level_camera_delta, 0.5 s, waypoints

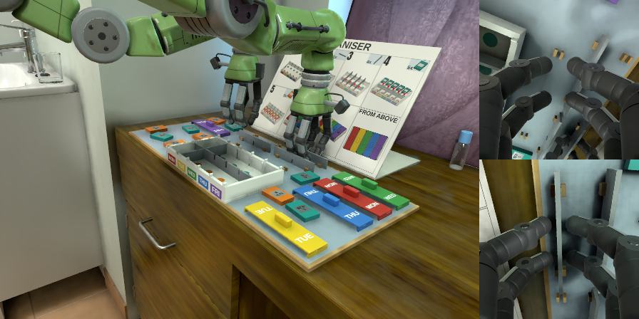R 164 279 720, 0 100 0, -80 0 -60, 12, tips 18 -14 147, 18 14 147, -18 14 147, -18 -14 146. L 13 228 789, -2 100 -2, 53 2 85, 12, tips 18 14 146, 18 -14 146, -18 -15 147, -18 14 147. Base. Camera 309, 2 39 92, 100 -4 0

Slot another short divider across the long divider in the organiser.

R500500500500500500501t500500500i500500500 L522511530501541499500t500500500i500500500m500500500r500500500 B500500500
